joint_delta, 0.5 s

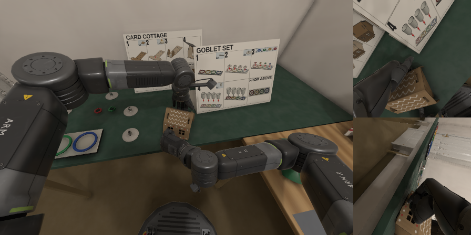R joints 74 28 -95 131 0 -69 3, 436 37 22, 87 -4 -50, 2 100 -5, 0, tips 21 44 80, 17 47 124, 6 43 74, -10 40 66, -22 39 59. L joints 110 13 -104 83 93 -76 63, 514 -3 46, -47 5 -88, -88 8 47, 0, tips 53 -100 82, 21 -102 125, 4 -102 126, -12 -102 122, -39 -122 87. Torso joints 176. Base. Head 3 40. Camera 164 4 472, 64 4 -77, 5 -100 -1

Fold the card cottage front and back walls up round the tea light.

R499505500491499514499500t500500500i500502501m500500500r500500500l500500500 Lt500500500i500497498m500501499r500502500l500499498 B500500500
